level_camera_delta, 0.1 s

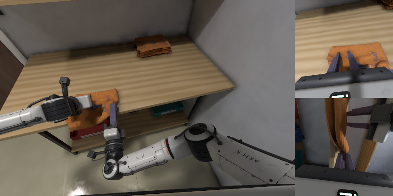R -157 481 329, -18 0 98, 0 -100 0, 7. L -306 488 376, -18 71 69, 97 0 25, 30. Base. Head -3 52. Camera 1294, 0 78 62, 100 0 0

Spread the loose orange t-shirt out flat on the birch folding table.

R500500500500500500499 L500502500499500500500 B500500500
